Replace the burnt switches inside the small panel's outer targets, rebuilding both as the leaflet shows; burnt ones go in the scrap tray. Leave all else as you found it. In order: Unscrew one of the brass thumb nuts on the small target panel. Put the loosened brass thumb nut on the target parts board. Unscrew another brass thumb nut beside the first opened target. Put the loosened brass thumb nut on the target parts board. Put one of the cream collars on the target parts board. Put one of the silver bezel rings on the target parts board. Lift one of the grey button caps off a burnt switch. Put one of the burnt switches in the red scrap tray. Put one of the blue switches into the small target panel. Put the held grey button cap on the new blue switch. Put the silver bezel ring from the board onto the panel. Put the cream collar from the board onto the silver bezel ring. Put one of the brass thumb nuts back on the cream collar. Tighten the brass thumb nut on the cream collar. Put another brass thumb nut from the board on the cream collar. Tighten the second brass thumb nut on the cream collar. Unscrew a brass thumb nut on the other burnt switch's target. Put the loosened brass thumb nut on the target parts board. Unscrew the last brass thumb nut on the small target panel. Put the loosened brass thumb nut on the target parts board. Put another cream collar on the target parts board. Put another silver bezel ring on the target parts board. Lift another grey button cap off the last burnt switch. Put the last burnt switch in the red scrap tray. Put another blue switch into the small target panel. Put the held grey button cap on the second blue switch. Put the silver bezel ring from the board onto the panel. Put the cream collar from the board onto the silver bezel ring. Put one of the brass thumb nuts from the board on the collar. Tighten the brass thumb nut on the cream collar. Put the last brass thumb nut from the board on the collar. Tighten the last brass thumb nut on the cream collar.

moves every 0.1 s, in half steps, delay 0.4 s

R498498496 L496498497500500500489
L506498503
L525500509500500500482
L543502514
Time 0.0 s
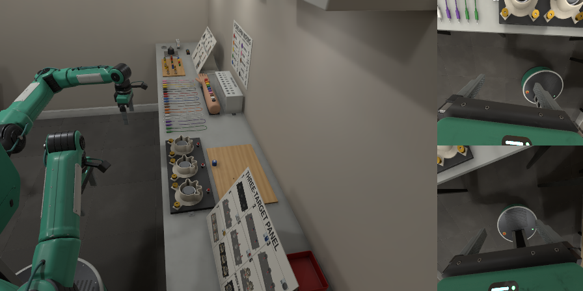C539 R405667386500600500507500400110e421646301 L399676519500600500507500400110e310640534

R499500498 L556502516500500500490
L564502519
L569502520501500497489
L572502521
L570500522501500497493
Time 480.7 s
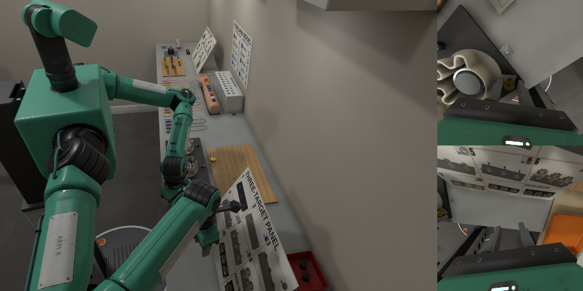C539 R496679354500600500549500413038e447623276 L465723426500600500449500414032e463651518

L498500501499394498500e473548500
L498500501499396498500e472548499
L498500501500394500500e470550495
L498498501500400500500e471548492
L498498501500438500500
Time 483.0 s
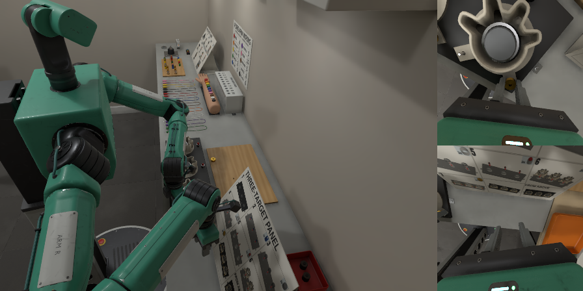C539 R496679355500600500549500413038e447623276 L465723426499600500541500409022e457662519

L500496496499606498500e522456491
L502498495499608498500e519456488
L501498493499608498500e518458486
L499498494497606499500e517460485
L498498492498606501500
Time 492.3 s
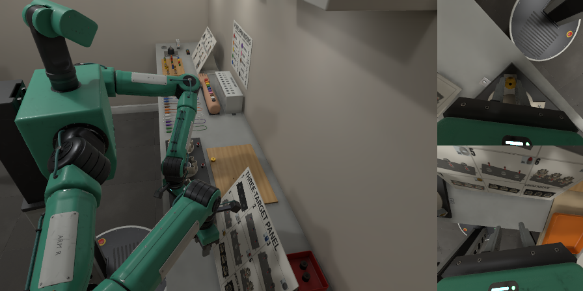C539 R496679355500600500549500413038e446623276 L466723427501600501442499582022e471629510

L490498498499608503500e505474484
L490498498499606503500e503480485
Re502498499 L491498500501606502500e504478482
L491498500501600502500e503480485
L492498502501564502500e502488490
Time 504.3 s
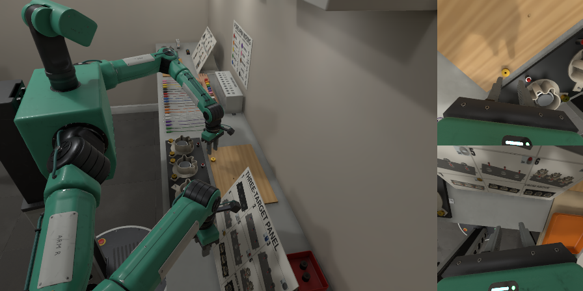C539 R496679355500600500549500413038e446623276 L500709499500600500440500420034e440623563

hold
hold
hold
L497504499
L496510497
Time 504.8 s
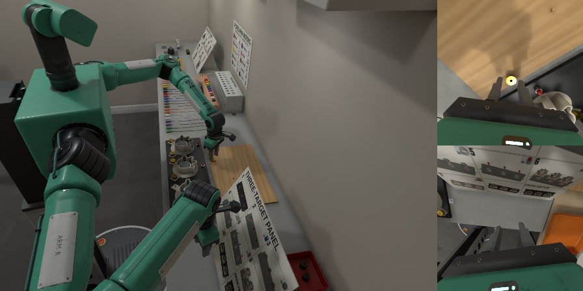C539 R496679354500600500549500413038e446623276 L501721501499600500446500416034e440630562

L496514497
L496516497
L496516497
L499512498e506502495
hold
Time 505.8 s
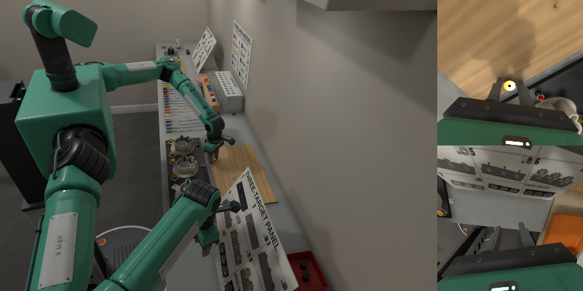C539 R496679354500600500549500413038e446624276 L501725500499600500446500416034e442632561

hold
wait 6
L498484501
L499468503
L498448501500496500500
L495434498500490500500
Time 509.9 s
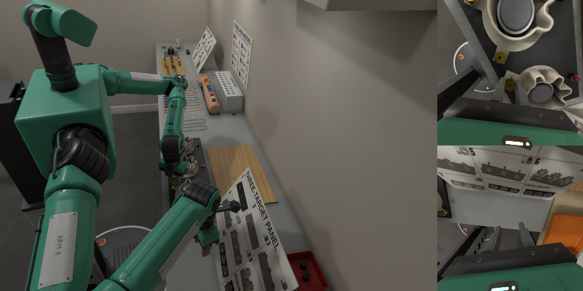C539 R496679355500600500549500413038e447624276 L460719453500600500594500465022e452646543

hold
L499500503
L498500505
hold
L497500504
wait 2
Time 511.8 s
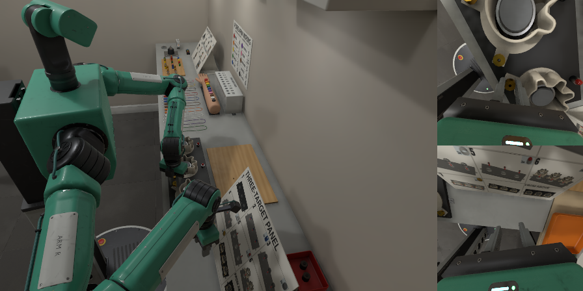C539 R496679354500600500549500413038e446623276 L460721454500600500594500465022e452646544

hold
hold
hold
L499502498
hold
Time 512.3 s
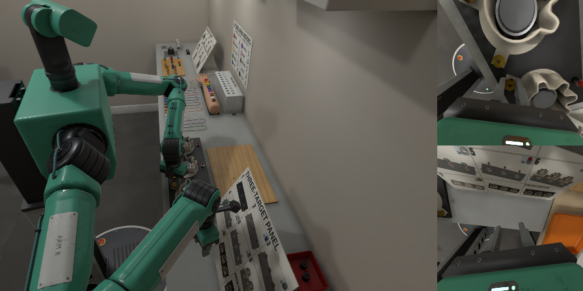C539 R496679355500600500549500413038e446623276 L460723454500600500594500465022e451647544

hold
L499502498500542500500
L499504498500586500500e521464489
L499504498500604500500e525454487
L499504498500608500500e524454485
L497504499500608500500e521456484
L497504499500606500500e520458483
L497504499500606500500e521458480
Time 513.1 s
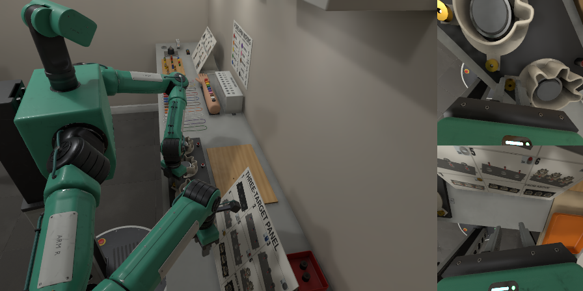C539 R496679355500600500549500413038e447623276 L460723454500600500573500431022e453644543

L496502500500608500500e519460481
L496502500500608500500e518460479
L496504500500608500500e518460477
L496504500500606500500e517460473
L496504500500606500500e516462474
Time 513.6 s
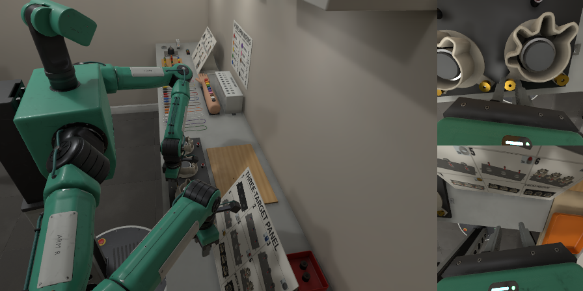C539 R496679354500600500549500413038e447623276 L460723453500600500483500401022e459631539

L496506502500608500500e515464472
L496506502500608500500e514464470
L496506502500606500500e513466468
Re500498500 L496504502500608500500e511464469
L496504502500608500500e512466467
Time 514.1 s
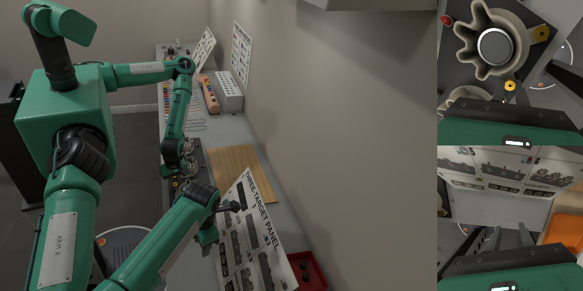C539 R496679354500600500549500413038e447623276 L460723453500600500405500469022e464618532

L496504502500606500500e505490484
L496504502500606500500e503498492
L496504502500606500500e501502497
Re500496500 L497504504500606500500e499502498
L497504504500606500500e499508503
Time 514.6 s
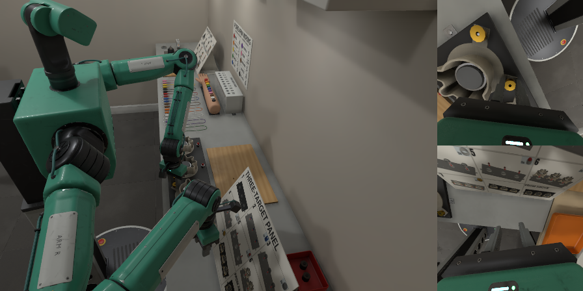C539 R496679354500600500549500413038e447623276 L460723453500600500416500554022e467610525

L497504504500606500500e501504497
L497504504500606500500e499508503
L499504503500608500500e500506500
L499504503500606500500e503496492
L499504503499606498500e501502497
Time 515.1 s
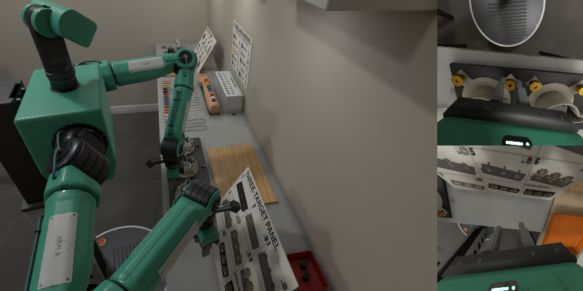C539 R496679354500600500549500413038e446624276 L460723454500600500498500600022e467609525

L499504503500598500500e502498495
L499504503500564500500
hold
L498504501500504500500
hold
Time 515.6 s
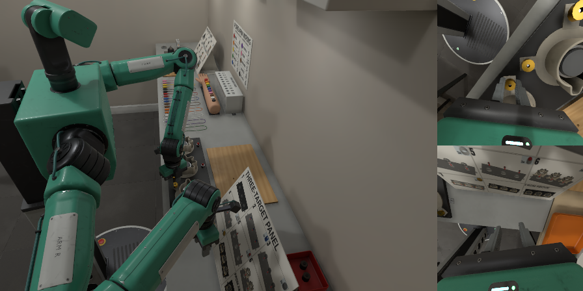C539 R496679354500600500549500413038e447624276 L460723454500600500581500558022e467608525

hold
L500502500500500500515
L499500498500500500510
hold
hold
hold
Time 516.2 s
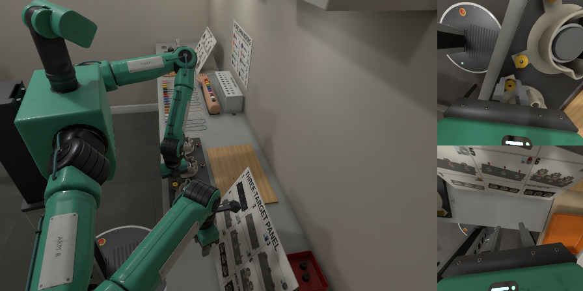C539 R496679354500600500549500413038e447624276 L460723454500600500591500541023e467607524

hold
hold
L498500501500456500500
L498500501500412500500
L496500502499394498500
L496498502499394498500
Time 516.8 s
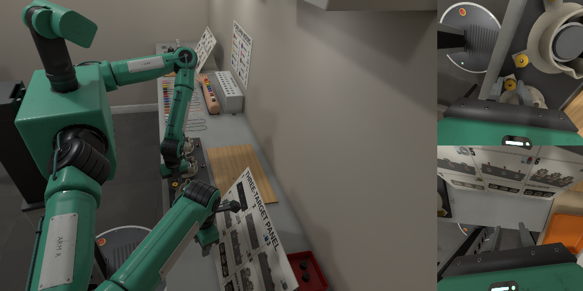C539 R496679354500600500549500413038e447624276 L460723454500600500591500541032e467607523

L496498502500394500500
L497498499500394500500
L497500499500394500500
L498500501500394500500e488536520
L498500501500394500500e487536518
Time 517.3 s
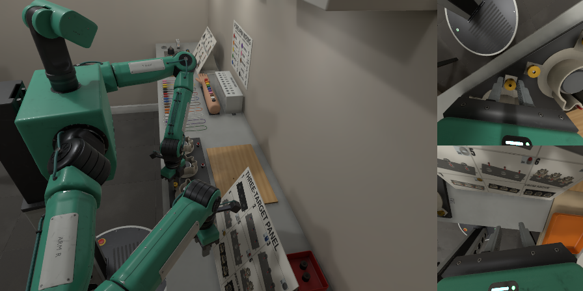C539 R496679355500600500549500413038e447624276 L460723454500600500533500594032e464617531

L497500499502394499500
L496500502502396499500
L498498501500394500500
L498498501500394500500
L498500501500396500500
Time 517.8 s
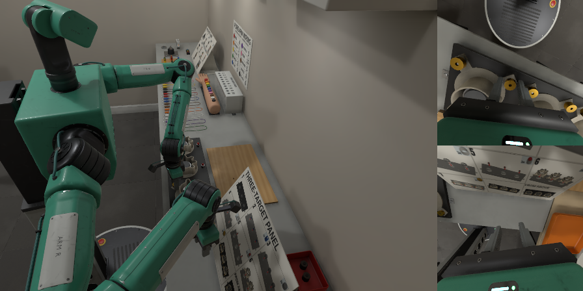C539 R496679354500600500549500413038e446624276 L460723453500600500448500585032e461626536

L498500501499396498500e481540512
L496500502499394498500
L496498500500394500500
L498498501500394500500
L498500501500394500500e479542507
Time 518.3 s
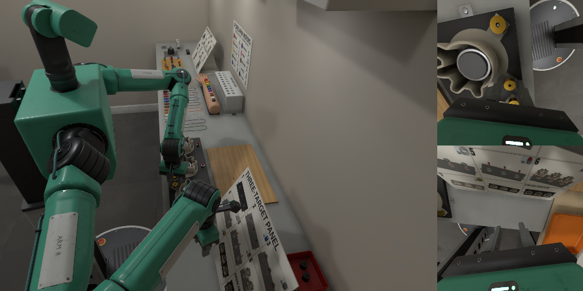C539 R496679354500600500549500413038e446624276 L460723453500600500400500495032e455640542

L496500502500394500500
L498498501500396500500
L498500501500396500500
L498500501500394500500e473546500
L496500502500394500500e474542498
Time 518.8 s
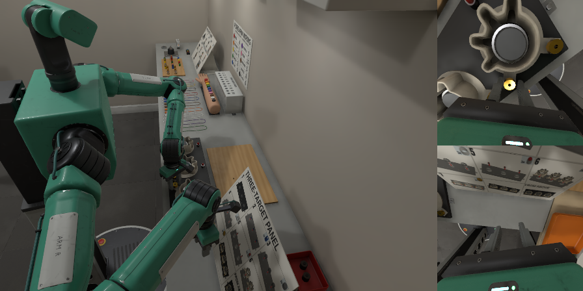C539 R496679354500600500549500413038e446624276 L460723453500600500449500414032e449652544

L498500501500394500500
L498500501501396497500
L498500501502396499500
L497498499500402500500e472542490
L497498499499438498500
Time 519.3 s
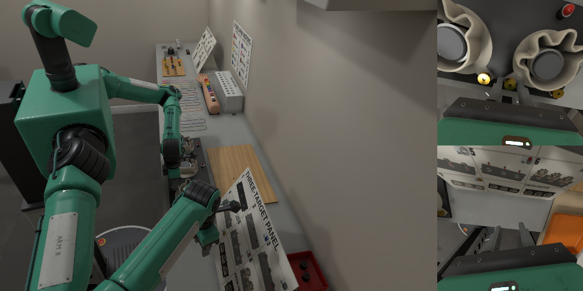C539 R496679354500600500549500413038e446624276 L460723454499600500543500410032e441665545

hold
L498500501
L498500501500500500500
L498500501500500500468
hold
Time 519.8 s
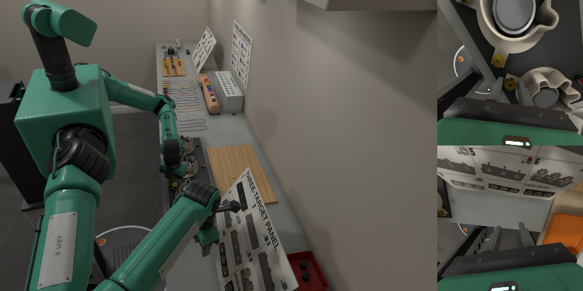C539 R496679354500600500549500413038e447623276 L460723453500600500594500465032e435674543

hold
hold
hold
hold
L498498501500544500500
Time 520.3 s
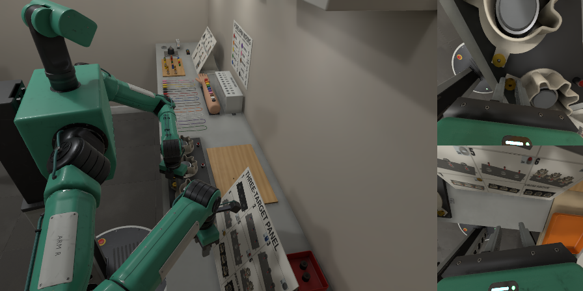C539 R496679354500600500549500413038e447623276 L460723453500600500594500465022e435674543

L498498501500588500500e531458507
L498498501500604500500e536448508
L498498501500604500500e534450505
L498498501500606500500e533450503
L498498501500606500500e531450499
L498496501500606500500e529452499
L500496500500606500500e528452497
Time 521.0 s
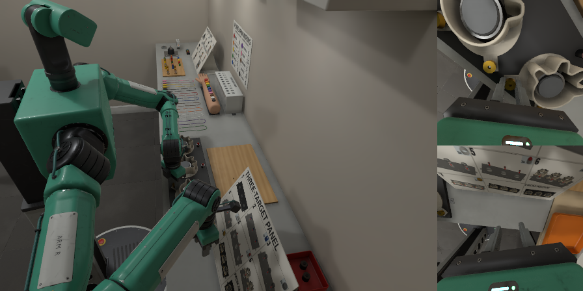C539 R496679355500600500549500413038e447623276 L460723453500600500565500424022e440667544

L498496501500606500500e529452494
L498496501500606500500e528452492
L497496499500606500500e527452491
L499496498500606500500e526454489
L499496498500606500500e525454487
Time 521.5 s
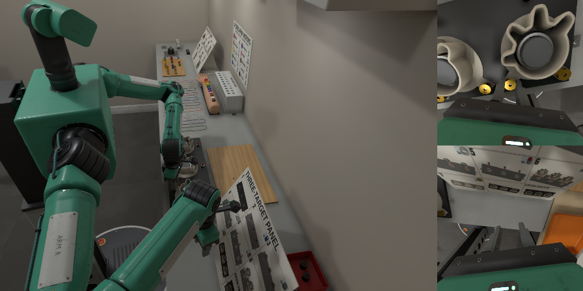C539 R496679355500600500549500413038e446623276 L460723454500600500473500404022e447654545

L499496498500606500500e522454486
L499496498500606500500e522454486
L497496499500606500500e523454484
L497496499500606500500e520456483
L497496499500606500500e518458482
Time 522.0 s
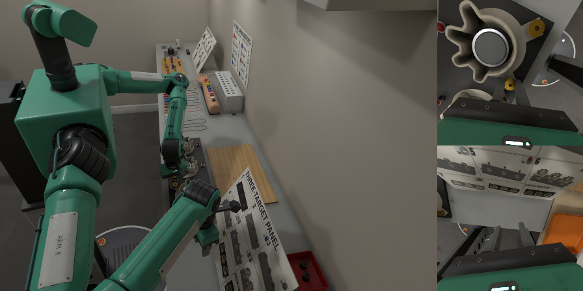C539 R496679355500600500549500413038e446624276 L460723454500600500405500469022e454642542

L497498499500606500500e518456479
L496498500500606500500e518456479
L496498500500606500500e518456477
L496498500500608500500
L496498500500608500500
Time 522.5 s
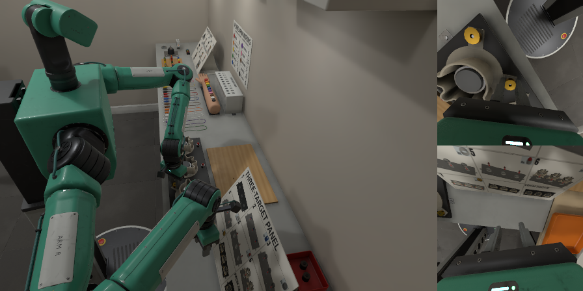C539 R496679354500600500549500413038e446623276 L460723454500600500428500569022e461628537

L496498500500606500500
L496498502500604500500
L496498502500606500500
L496498502500606500500e512456467
L496498502500598500500
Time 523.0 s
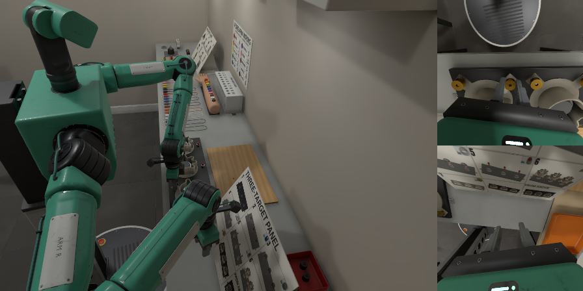C539 R496679354500600500549500413038e446624276 L460723454500600500509500600022e464619532

L496498502500562500500
L496498502500524500500
hold
hold
L496496502500500500515
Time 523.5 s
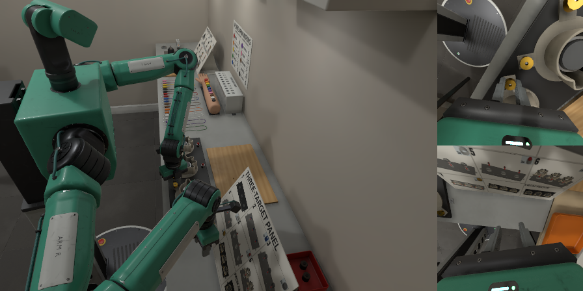C539 R496679354500600500549500413038e447623276 L460724453500600500586500551022e467608524

L496494502500500500510
hold
L498498501500498500500
hold
hold
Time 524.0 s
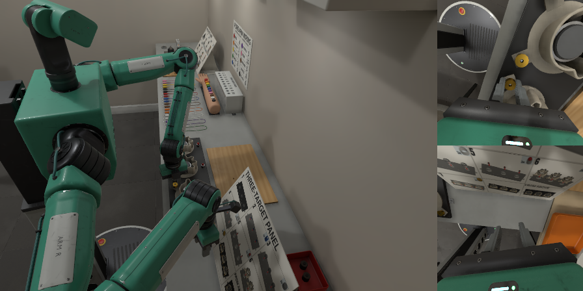C539 R496679354500600500549500413038e447624276 L460724453500600500591500541026e467607523

hold
hold
L498498501500456500500
L498500501500414500500
L499500503500396500500
L498498501500396500500
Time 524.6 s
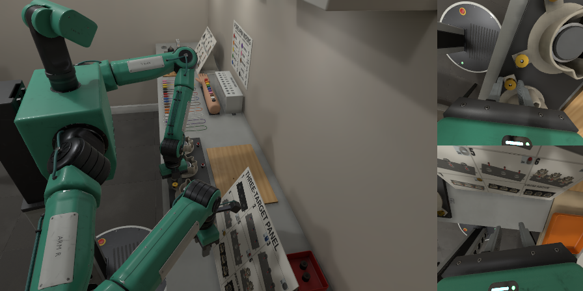C539 R496679354500600500549500413038e447624276 L460723454500600500591500542032e467607523

L498498501500394500500
L496500500500394500500
L496500502502394499500
L496500502502394499500e488538520
L498500501499394498500e486538521
